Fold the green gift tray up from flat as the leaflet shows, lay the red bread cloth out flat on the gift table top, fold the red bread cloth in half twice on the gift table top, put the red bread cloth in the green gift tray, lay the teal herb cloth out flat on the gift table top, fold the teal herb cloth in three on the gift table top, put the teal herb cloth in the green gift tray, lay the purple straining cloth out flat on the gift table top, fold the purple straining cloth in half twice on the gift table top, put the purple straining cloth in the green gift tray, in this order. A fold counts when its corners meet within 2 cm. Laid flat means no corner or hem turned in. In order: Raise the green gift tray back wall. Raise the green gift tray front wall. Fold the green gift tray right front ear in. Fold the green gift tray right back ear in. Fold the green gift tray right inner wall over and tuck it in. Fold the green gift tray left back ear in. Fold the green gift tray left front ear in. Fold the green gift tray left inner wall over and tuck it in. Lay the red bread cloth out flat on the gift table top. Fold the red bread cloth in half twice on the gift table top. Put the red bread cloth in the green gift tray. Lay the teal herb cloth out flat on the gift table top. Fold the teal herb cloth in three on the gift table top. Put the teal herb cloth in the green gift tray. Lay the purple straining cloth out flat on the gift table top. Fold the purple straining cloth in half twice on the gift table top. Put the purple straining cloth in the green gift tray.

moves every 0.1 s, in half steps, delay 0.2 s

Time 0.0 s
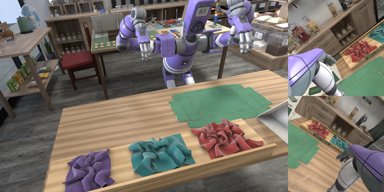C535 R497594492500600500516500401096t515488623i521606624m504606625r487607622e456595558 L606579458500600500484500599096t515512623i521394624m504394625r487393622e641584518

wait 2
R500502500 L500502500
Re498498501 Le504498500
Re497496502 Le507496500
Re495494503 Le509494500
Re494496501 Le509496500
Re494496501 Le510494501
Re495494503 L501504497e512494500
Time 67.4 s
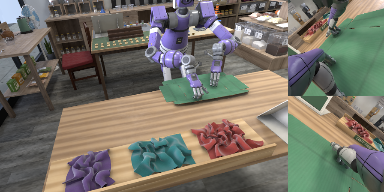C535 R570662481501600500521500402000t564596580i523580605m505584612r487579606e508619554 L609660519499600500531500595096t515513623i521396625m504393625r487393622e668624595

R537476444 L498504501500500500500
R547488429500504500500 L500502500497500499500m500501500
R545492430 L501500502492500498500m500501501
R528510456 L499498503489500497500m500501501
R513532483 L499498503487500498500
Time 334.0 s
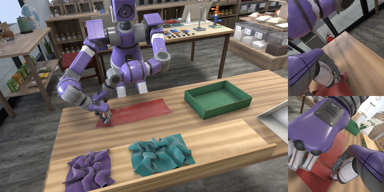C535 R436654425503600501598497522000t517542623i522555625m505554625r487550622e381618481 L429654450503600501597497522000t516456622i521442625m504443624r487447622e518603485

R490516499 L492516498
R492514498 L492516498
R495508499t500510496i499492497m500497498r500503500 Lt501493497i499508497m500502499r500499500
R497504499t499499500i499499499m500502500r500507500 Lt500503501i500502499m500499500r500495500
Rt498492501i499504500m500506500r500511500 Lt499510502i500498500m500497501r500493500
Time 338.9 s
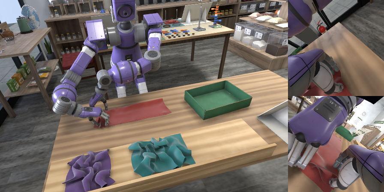C535 R432659425524597505595476521031t515525624i521571625m504571625r487571622e380621484 L427659452523597505595476522033t515478624i521429625m504430625r487428622e505600484

R493492500501500502500t500493501 L490488499m500499501
R498480501500500504500 L497478499499500503500
R501472502t500497500 L503472498499500505500
R501472502498498504500t500503499 L506472499499500505500m499501500
R500482500499500503500 L503482501
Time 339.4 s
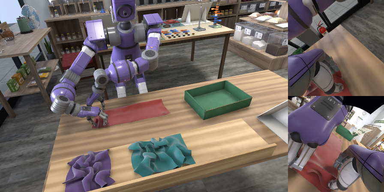C535 R430658424523597505595477521037t515519625i521571625m504571625r487571622e380620483 L423657451523597505595476522034t514478624i521429625m505428626r487428622e502599484

R500494500
Rt500502500
hold
hold
R499504503499500505500r500499500 L502504499498500508500t501499500m500501499r500502500
R499510503497500511500t500505499i500497499m500499500r500497500 L501510497495500519500t501494499i500502500m500502499r500504500
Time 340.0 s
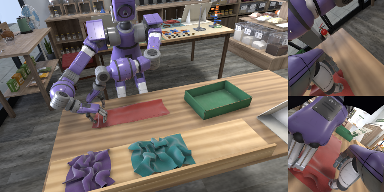C535 R430653425520598505596479521034t515522624i521571625m504571625r487571622e379619483 L424653451520598505595479522034t514478624i521429625m504429626r487428622e504598483

R499512503496500514500t500502500i500498500m500498500 L501512497495500524500t500497500i500501500m500503500r500503500
R498510501496500514500t500504500i500498500m500499500 L500512496496500521500t500497500m500501500
R498516501499500510500t501510498i500495499m500497499 L501520497497500515500t501491498i500505499m500503499e522520506
R500520500499500505500t500501500i500499500m499500500 L500524500t500499500i499500500m500501500
R503524501499498503500t500506499i500496500m500497500 L500526500499500503500t500494499i500504500m500503500
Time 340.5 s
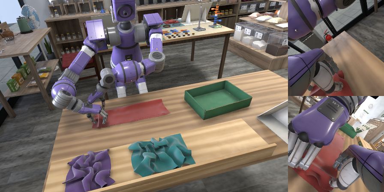C535 R429655425512599502597488521030t515525624i521569625m504570625r487569622e378619483 L423655450506600501597494522029t515474624i521430625m504431625r487431622e511603484

R500522500499498503500t500506499i500496500m500497500 L500524500499500503500t500494499i500504500m500503500r500505500
R497514499499500503500t500504499i500497499m500498500 L498514501t500496499i500503500m500501500r500503500
R495504499t500496501i500503500m500501500r500501500 L496506500t500504500i500498500m500497500r500500499
Rt499487502i500509501m500506501r500504500 L496504500t499512502i500492501m500493501r500493500
R495502499499500503500t500489502i500505501m500503501r500502500 L495504499t500508502i500495501m500495502r500496500
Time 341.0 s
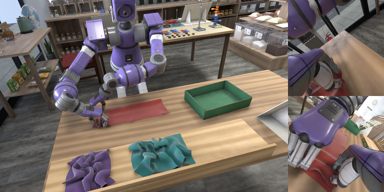C535 R429660425508600502597492522016t516534623i521563625m504567625r487568622e379620484 L423660450501600500597499522016t516466623i521435625m504435624r487434622e512607486

R495502499t499484501i500507500m500506500r500506500 L495504499t500510501i500490501m500490502r500493500
R494504497t499488501i500501500m500501500r500501500 L493504500t500505500i500494500m501493501r500499500
R494504497t499483501i500506500m500506500r500506500 Lt500512500i500488500m501486501r500494500
R494504497501500502500t499488501i500502500m500502500r500501499 L495506499t500506500i500495500m501493501r500499500
R492506498t499484500i500506500m500506500r500506499 L493504500t500507500i500491500m500488501r500494500
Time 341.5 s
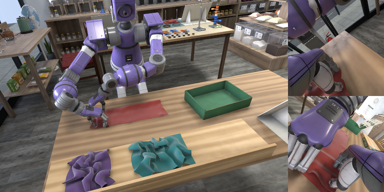C535 R428660425506600501597494522035t516523624i521573625m504573625r487574622e379620483 L421660450501600500597499522034t515477624i521427625m504429625r487427622e511607486

R493504500t499489500i500502500m500502500r500502500 L493502500t500503500i500494500r500497500
R496492500501500497500t499490500i500503500m500502500r500503500 L497492499501500495500i500494499m500490501r500496500
R499480498501500495500t499498500i500501500r500499500 L500480500500500493500i500501500m500494502r500499500
R502470499500500493500t500512500i500496500m500498500r500494500 L500472500500500493500t500494500m500500501r500502500
R501470502500500493500t501522498i500491499m500495499 L501470502503500494500t501487498i500507500m500507499
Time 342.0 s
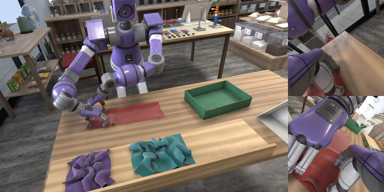C535 R426659425506600502597494522055t515508624i521577625m504578625r487578622e378619483 L420660450502600501597497522053t515485624i521417625m504417625r487422622e509606486

R501480502t500502500i500500501m500500499r500501500 L500480500t501481497i500510499m500509498
R500492500t501500500i500499500m500499500r500503500 Lt500505500i500502500m500502499r500498500
Rt500494501i500505501m500503501r500504500 Lm500501501
Ri500503500
Ri500503500 L500500500497502499500
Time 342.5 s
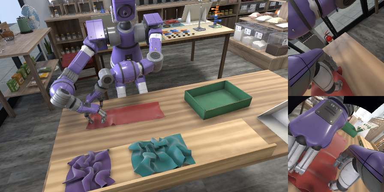C535 R427654425510599502597490522040t515519624i521574626m504575625r487575622e378618483 L420654450507600502597493522033t516471622i521425625m504422624r487423622e508602484

L498502501492512502500t500501500
L497504499485522506500m500501499r500501500
L496504498482528508500
L496506498482530508500t500499500
L496506498482530508500t500495500i500503500m500501500
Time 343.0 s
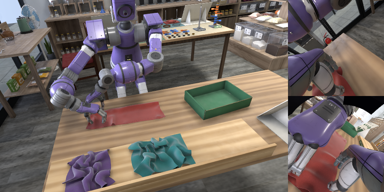C535 R427654425510599502597490522046t515516625i521577626m504577626r487577622e378618483 L420655450505600496599496514047t515485624i521422625m504422626r487421622e509603485

L498506497482528508500t500499500i500501500r500501500e512506500
Re495494499 L499504498482528508500t500496500i500503500
L499504498481528506500t500501500i500500501m500499500
L496506498482530508500i500500501m499500500
L497508499483526507500i500499500
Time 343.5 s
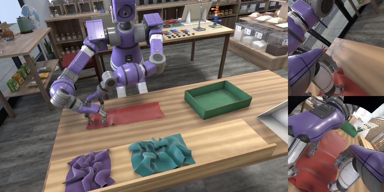C535 R427654425510599502597490522046t515516625i521577626m504577626r487577622e377618483 L419656448494597478599504487043t515482624i521424625m504423625r487423622e512606485

L499510498489516504500m500501500
L500510500497506502500
L500512500
L500512500
L500512500
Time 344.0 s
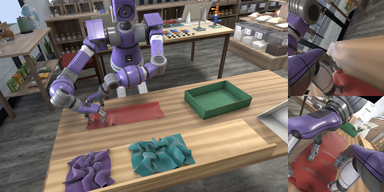C535 R427654425510599502597490522046t515516625i521577626m504577626r487577622e377617483 L418657448484594469595506469044t515483624i521424626m504423625r487423622e513609487

L500512500
L500508500
hold
Lt501500501
hold
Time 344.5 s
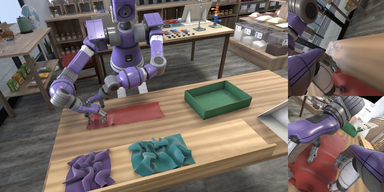C535 R427654425510599502597490522046t515516625i521577626m504577626r487577622e377617483 L418660448484594469595506469044t514483624i521423625m504424625r487423622e512610487

hold
L502506499501502502500
L502506499503502505500t501503500i500498500m500498500r500498500
L500506500
L497508499501500502500t501504500i500498500m500497500r500498500
L496508500t502506500i500497500m500497500r500497500
L496508500500500500500
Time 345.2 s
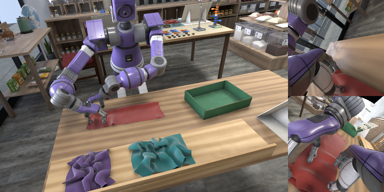C535 R427654425510599502597490522046t515516625i521577626m504577626r487577622e377617483 L418660448482594470594508468045t514483624i521423625m504423625r487422622e513611487

L496506500t502507500i500496500m500496500r500496500
L496506500500500500500i500498500m500498500r500498500
L496506500t502508500i500496500m500496500r500496500
L496506500i500498500m500498500r500498500
L496506500502500499500t502510500i500495500m500495500r500495500
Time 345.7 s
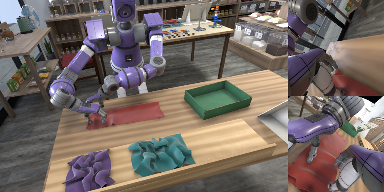C535 R427654425510599502597490522046t515516625i521577626m504577626r487577622e377617483 L416660448483594469595507468056t515489624i521418625m504418625r487417622e511611487

Lt502507500i500498500m500498500r500498500
L498506501t502510500i500495500m500495500r500495500
L498506501500500500500i500497500m500497500r500497500
L496506500t503510500i500494500m500494501r500495500
L496506500500498500500i500496500r500496500
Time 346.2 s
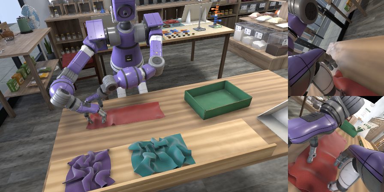C535 R427654425510599502597490522046t515516625i521577626m504577626r487577622e377617483 L415660449484594469595506468068t514496624i521413626m504413625r487413622e510610487

Lm500497500
hold
Lt503501500
Lt503499500
Lt503498500
Lt504497500
Lt504496500
R495502499501500497500 L501498502t504495500
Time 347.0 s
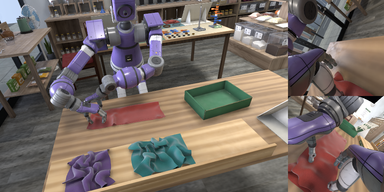C535 R427654425510599502597490522046t515516625i521577626m504577626r487577622e377617483 L414660449484594469595505469081t514504624i521408626m504407625r487407622e509610487

R487502498501500495500t500501500 L501490502t504495500
R486502499502500492500 L500484500t502496500
R486502499502500492500m500499500 L506480499502498499500t498499501
R486502499503500494500 L534486503508488498500
R486502499501500495500 L566492506515478498500t497501500e564492498
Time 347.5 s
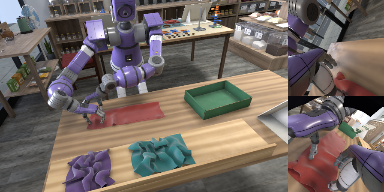C535 R425654424514599503597486522046t515517625i521577626m504577626r487577622e377617483 L414658449484594469595506469076t518499624i521408626m504407625r487407622e510609487

R489502497501500495500 L580498507520474498500e575492503
R487502498501500495500i500499500r500499500 L583498508520472495500
R487502498500500493500 L581500509520472495500
R486502499502500492500t500501500 L579498510519472496500i500499500
R487502498502500492500 L582500511520472495500
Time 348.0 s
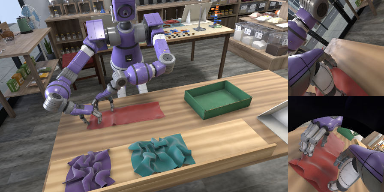C535 R422654424520598505596480522045t515517625i521577626m504576626r487577622e376617484 L431656451492597479599506488077t515499624i521408626m504407625r487407622e525607487

R487502498501500495500 L581500509520472495500
R488504500502500496500 L581500509519472496500
R491504500502500496500 L574502508519474496500e557490523
R496508500501500497500 L547508505512484498500
R497514499 L516512500
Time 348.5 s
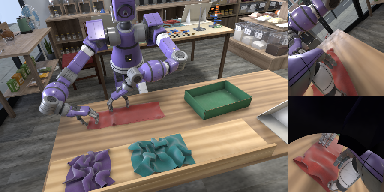C535 R418655424526596507594473521044t515518625i521576626m504576626r487577622e376617484 L455656454499600496598502518077t515499624i521407626m504407625r487407622e543607493

R500516500 L500516500
R500516500 L499516498
R500514500 L500516500
R500512500 L500514500499500503500
R500512500 L499510498
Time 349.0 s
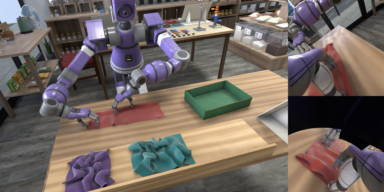C535 R418658424527596507594472521044t515518625i521576626m504576626r487577622e377618484 L459659455500600500597500522077t515499624i521407626m504407625r487407622e547607495

L499506498500500500500
Rt499498500 L500506500
Lt501500501
Rt499497500 Lm500498501
R502510496500500500500
R502512492
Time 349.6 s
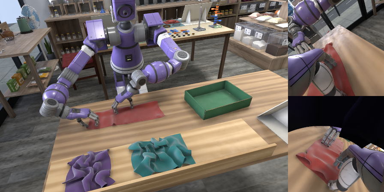C535 R418659424527596506594473521042t516519624i521576626m504576626r487577622e377618483 L459660455499600500597501522077t514500624i521407626m504408625r487407622e547608495

R504512491501500502500t498496501
R504510491499500503500 Lt501498500i500501500m500501500r500504500
R503510489499500503500t496494501 Lt501493501i500504501m500503500r500505500
R503510489t496493501 Lt501488501i500507501m500504500
R503510489501500502500 Lt501489501
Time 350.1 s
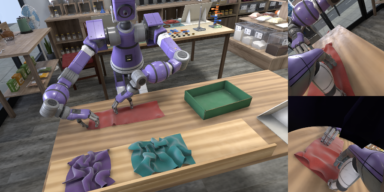C535 R418659422525597506594475521041t517521624i521576626m504576626r487577622e378617482 L459660455499600500597501522077t514499625i521407626m504407625r487408622e547608495

R503510489499498503500t495492501 Lt501492500i500503500r500501500
R503510489499498503500t495491501 Lt501496500r500502500
R501512490499500503500 Lt501498500i500499500
R501512490499500503500t495491500 Lt501499500m500501500r500503500
R501512490 Lt501500500
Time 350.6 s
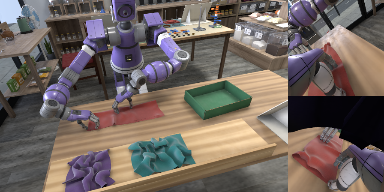C535 R419659420522597505595477522042t516520624i521576626m504576626r487577622e381616480 L459660455499600500597501522067t515493625i521413626m504411625r487412622e547608495

R500512493500500500500t495491500 Lt501501500i500499499
Rt495492500 Lt501501500
Lt501502500
Lr500501500
hold
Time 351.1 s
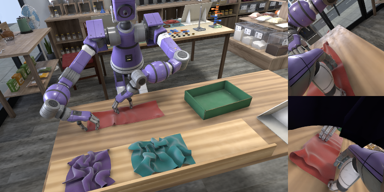C535 R419659418520598504595479521043t515518624i521576626m504576626r487577622e382615478 L459660455499600500597501522068t515494625i521412626m504411625r487415622e547608495

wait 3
L495498496501500497500
Rt496492501 L490488494501500495500t501501499m500499500r500494500
L487478494502500492500t500502500m501500500r500496500
L482474492502500492500t500496500i500504500m500502500r500502500
L457482481502500492500t500498500i500502500r500501500
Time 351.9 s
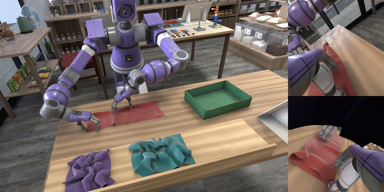C535 R419659418520598504596479521044t515518624i521576626m504576626r487577622e382615478 L458659454502600501597498522070t515496625i521411625m504411625r487413622e545607494

Rt497492500 L435492470502500492500m500501500r500504500
L423496466501500490500t500492500i500505500m500503500
L418496466503500489500t500497500m500505500r500505500e397478469
L421498467503500489500t500496500i500505500e395476477
R500512500 L421498467501500490500t500497500i500505500m500505500r500505500e391480486
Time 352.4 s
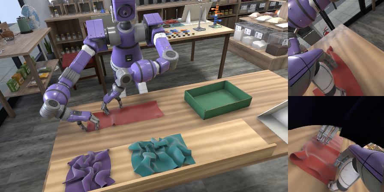C535 R419659418520598504596480521044t514518625i521576626m504576626r487577622e382615478 L445655449510600503597490522064t515493625i521414625m504414625r487416622e529603486

L418498466500500491500i500505500m500505500r500505500e382480496
Rt498493500 L424498467500500491500t500496500i500504500m500505500
L450504480499500494500t500496500
L482514492t500496500i500501500
L497518495t500495499i500504499m500502499r500506500
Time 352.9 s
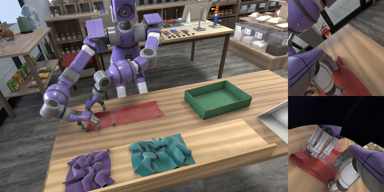C535 R419659418520598504596479521044t514517624i521576626m504576626r487577622e382615478 L423654441519598505596480522048t515486625i521423625m504422625r487423622e499597484

L498518497t500499500i500501500m500501500r500500499
L496518498
L496516498r500497500
L494510501i500499500
L494504506
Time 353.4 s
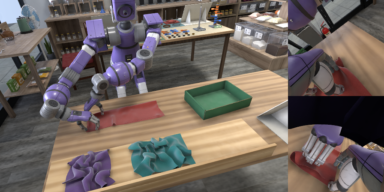C535 R419659418520598504596479521044t515517624i521576626m504576626r487577622e382615478 L422658440520598505595480522044t515483625i521424625m504424625r487424621e494598485

L494504510m500499500
Rt499494501 L494504510
L492504509
L492504509502500499500i500498501
L493504511
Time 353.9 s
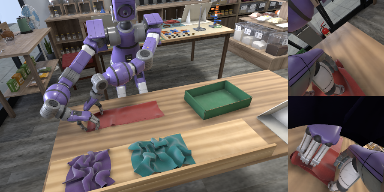C535 R419659418520598504596479521044t515517624i521576626m504576626r487577622e382615478 L420659442520598504595480522044t515483625i521425625m504424625r487423622e494599486

Rt499495500 L494504513i501497500m500499500
L494504513
L493504511i501496500
L493504511
L492502514i501497501
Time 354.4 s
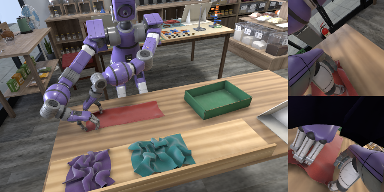C535 R419659418520598504596480521044t515517624i521576626m504576626r487577622e382615478 L419659445520598504595480522044t515483625i521424625m504423625r487423622e494600486

L494496513
Rt498495501 L498488508
L499482505
L499480505i500502500
L499486503
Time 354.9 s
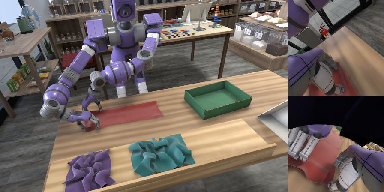C535 R419659418520598504596479521044t515518624i521576626m504576626r487577622e382615478 L417657447520598505595479522046t515483625i521421626m504423625r487423622e495599485

hold
hold
L499502498
L499502498498500501500
R498504501t497495500 L495502496490500499500
R499496503 L493500495480500498500e506488494
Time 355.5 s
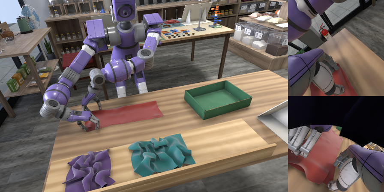C535 R419659418520598504596480521044t515518625i521576626m504576626r487577622e382615478 L417655448520598505595479522045t515483625i521423626m504423625r487423622e495598485

R499488503 L490500494476500498500e506484494
R499482505t500499500 L491500496476502498500e505490497
R496486514t502503500 L491500496476502498500e503504501
R492496526t502504500 L493502495476500498500e501514502
R489500529 L494506497e499514503
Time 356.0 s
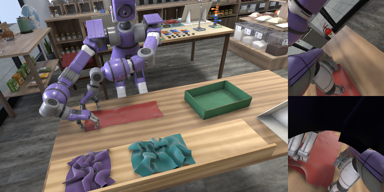C535 R419656418520598505595479521048t513513625i521576626m504576626r487577622e381615479 L416655446522597488595482525045t515483625i521423626m504423625r487423622e497596484

R489500529 L497510499
R494504517 L498512501
R499510505 L498512501
R500514500 L498512501
R500514500 L500514500e499516505
